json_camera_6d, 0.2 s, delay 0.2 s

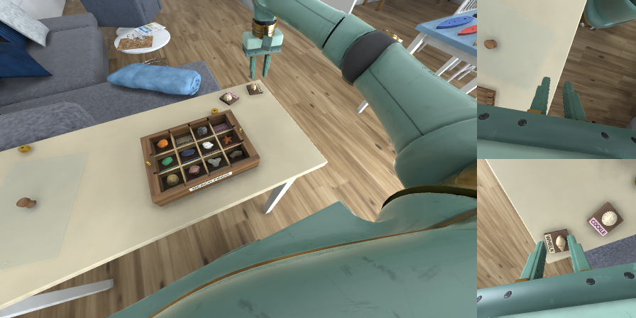R 71 -302 562, 0 50 87, -97 21 -12, 35. L -466 175 190, 0 51 86, 46 77 -45, 22. Base. Camera 1230, 0 -50 -86
{"right": {"position": [0.071, -0.302, 0.562], "rotation": [0.239, 0.843, -0.481, -0.971, 0.208, -0.118], "gripper": 0.035}, "left": {"position": [-0.466, 0.175, 0.190], "rotation": [0.888, -0.396, 0.235, 0.460, 0.766, -0.448], "gripper": 0.022}, "base": [0.000, 0.000, 0.000]}

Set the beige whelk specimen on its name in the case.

{"right": {"position": [0.071, -0.302, 0.563], "rotation": [0.239, 0.843, -0.482, -0.971, 0.208, -0.118], "gripper": 0.035}, "left": {"position": [-0.466, 0.174, 0.191], "rotation": [0.888, -0.396, 0.236, 0.461, 0.765, -0.450], "gripper": 0.022}, "base": [0.024, -0.003, 0.002]}
